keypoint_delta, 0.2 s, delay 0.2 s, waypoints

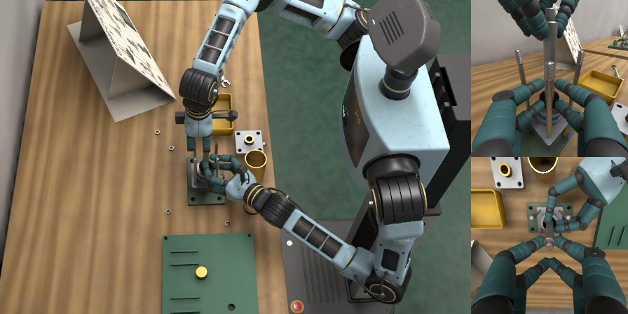R -31 1261 844, 0 100 0, 6 0 -100, 9, tips 18 -12 130, 19 13 131, -19 5 130, -19 -5 130. L 2 1349 832, -74 17 65, 66 0 75, 13, tips 18 15 131, 19 -15 131, -19 -15 131, -19 16 131. Base. Camera 1447, 4 84 54, 100 -5 0

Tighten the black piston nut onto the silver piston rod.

R500500498499499491502499509t500526485i500461472m500464470r500536470 L498500501503499504497499497t500500500i500500500m500500500r500499500 B500500500
